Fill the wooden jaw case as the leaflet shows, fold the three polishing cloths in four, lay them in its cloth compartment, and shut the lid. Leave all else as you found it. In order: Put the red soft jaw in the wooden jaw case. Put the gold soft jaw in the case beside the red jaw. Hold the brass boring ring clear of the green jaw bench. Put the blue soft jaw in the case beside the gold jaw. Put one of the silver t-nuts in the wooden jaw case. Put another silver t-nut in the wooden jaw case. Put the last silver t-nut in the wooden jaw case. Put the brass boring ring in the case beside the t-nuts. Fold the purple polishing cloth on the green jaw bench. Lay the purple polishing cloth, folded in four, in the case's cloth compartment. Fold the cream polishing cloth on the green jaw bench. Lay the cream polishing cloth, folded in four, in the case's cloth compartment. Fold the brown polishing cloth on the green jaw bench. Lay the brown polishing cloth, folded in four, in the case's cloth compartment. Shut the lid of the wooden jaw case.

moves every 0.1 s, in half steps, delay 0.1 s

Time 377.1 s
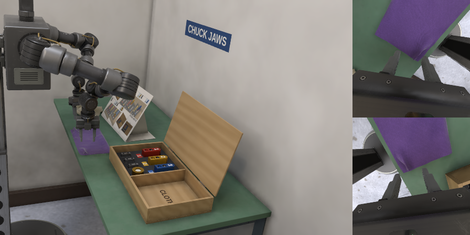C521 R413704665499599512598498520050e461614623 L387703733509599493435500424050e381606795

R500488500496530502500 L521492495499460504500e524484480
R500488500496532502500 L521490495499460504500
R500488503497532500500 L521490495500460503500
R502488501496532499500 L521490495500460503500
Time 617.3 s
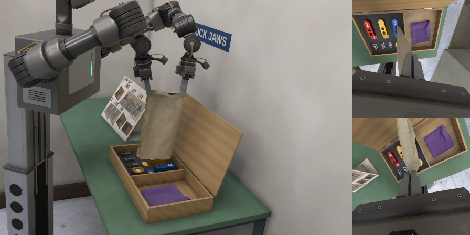C521 R487616609523596516517512402003e469536539 L521616614493598483517484403003e501540683

R513500454496490496500 L511500460496486494500
R513500454496490496500 L511500460496486494500
R513500456496490496500 L511500460496486494500
R513500456496490496500 L511500460496486494500
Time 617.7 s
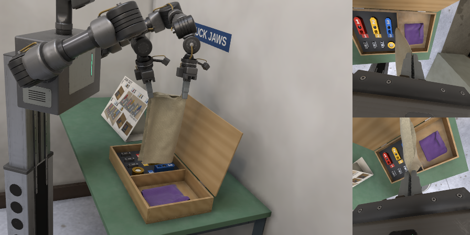C521 R490616601524596515524509403003e468536531 L524616607498598480526481405003e502541679

R513500456496488496500 L513500460496486496500
R513500456496488496500 L511500462496486496500
R513500456496490496500 L513500462496486494500
R513500456496490496500 L511500462496488494500
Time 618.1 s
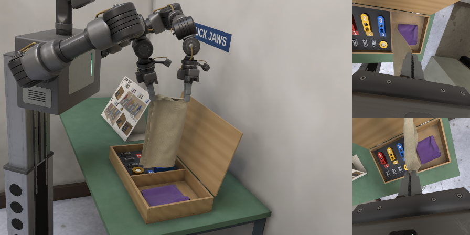C521 R492616591526596514532506405003e466537522 L526616598503597477534478409003e503542672

R513500456496490496500 L513502462496490496500
R513500456496490496500 L511502464496490496500
R513502458496490498500 L513502466496494496500
R515502458496490498500e487500466 L513502468496496496500
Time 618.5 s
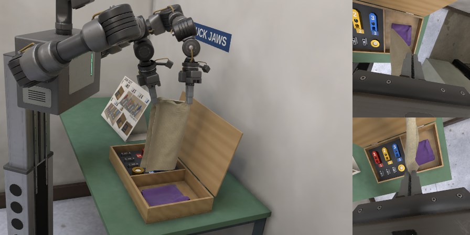C521 R495616584527595514537503407003e465538516 L528617592507597476539475411003e503543668

R515502460496492496500 L515502468
R515500460496494496500 L513504470498498498500
R515502462 L513504470
R515504464498498496500 L513504470498498496500
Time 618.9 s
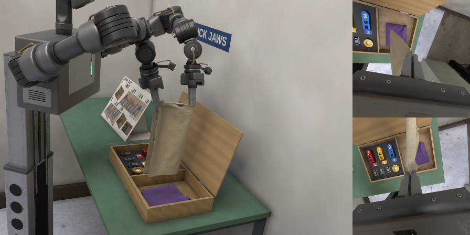C521 R497617576528595513542500409003e462538510 L531617586509596474540473413003e504544662

R515504466498500496500 L513502470
R515504464496500496500 L513504470
R517504466 L515502470498500498500
R517504466498500496500 L513504470498500496500
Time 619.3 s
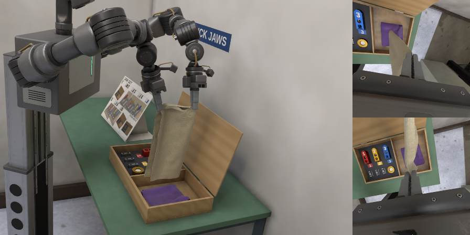C521 R500618569530595511542498409003e461539505 L533618580510596473540471413003e503545657

R517504466498500496500 L513504472
R515504464498500496500 L513504472
R515504466498500496500 L513506474500498498500
R515506468498500496500 L509510476
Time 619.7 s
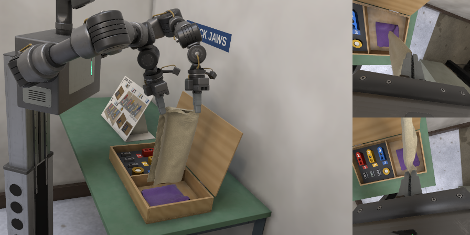C521 R503618563532594510542495410003e460541501 L536619575512595473540470413003e503546651

R513510472 L507516482498500496500
R511514478498500498500 L506518488
R508518484498500498500 L506520492e502508494
R506524490498500498500 L504522494498498498500
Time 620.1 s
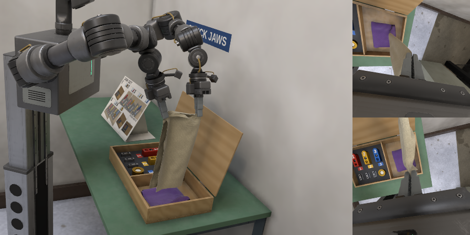C521 R506620557533594509542494410003e458543497 L538621571513595472540469414003e503548647

R502528492498500496500 L504524494
R502528492 L502524494
R502524494 L502522494500500498500
R502520494 L502516496
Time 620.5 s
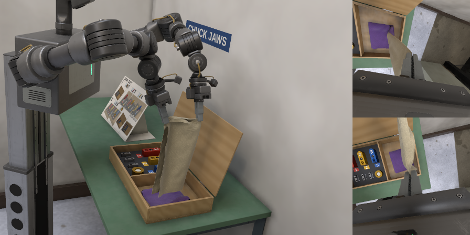C521 R507626555535593508542492410003e460547495 L538626570514595471540468414003e504551646

R502516496 L500512498
R500512498 L500508500
R500506500
R500500500500500498500
